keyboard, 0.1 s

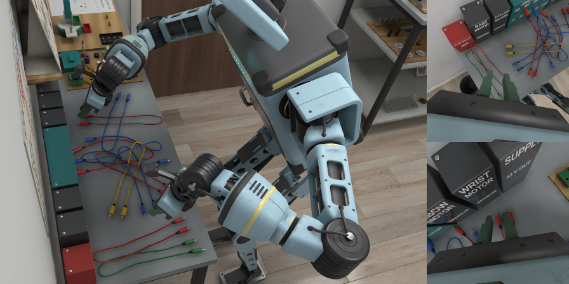R -285 1052 1084, -51 86 2, 3 -1 100, 23. L -20 929 651, -45 87 19, 39 0 92, 23. Base. Camera 1110, 9 72 69, 99 -13 0

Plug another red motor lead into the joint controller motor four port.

R> d1 f4 s1 q1
